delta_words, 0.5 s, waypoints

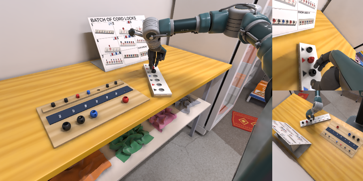R 102 301 733, 0 100 0, 48 0 88, 29, tips 14 24 124, 23 68 125, 6 68 125, -10 41 59, -22 41 53. Base. Camera 367, 2 53 84, 100 -4 0

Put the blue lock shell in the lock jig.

R left 53 up 16 near 75 ccw 28 close 1t500501500i500501500m500500500r500500505l501498506 B500500500
